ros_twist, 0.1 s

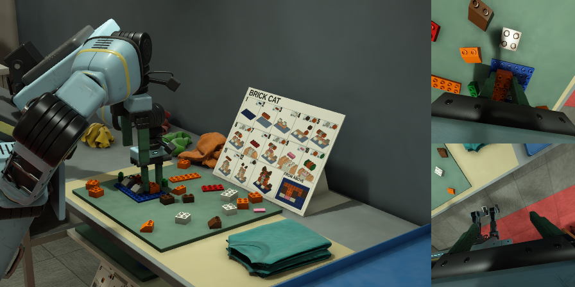R 316 -293 1139, 0 0 -100, 0 -100 0, 110. L 502 217 843, 0 0 -100, -98 -19 0, 31. Base. Camera -59 -1663 1613, 36 88 -31, 92 -38 -1

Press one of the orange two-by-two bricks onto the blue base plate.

right_twist: {linear: {x: 0.000, y: 0.000, z: 0.000}, angular: {x: 0.00, y: 0.00, z: 0.00}}
right_gripper: {position: 0.110}
left_twist: {linear: {x: 0.000, y: -0.001, z: -0.039}, angular: {x: 0.00, y: 0.00, z: 0.00}}
left_gripper: {position: 0.000}
cmd_vel: {linear: {x: 0.000, y: 0.000}, angular: {z: 0.00}}
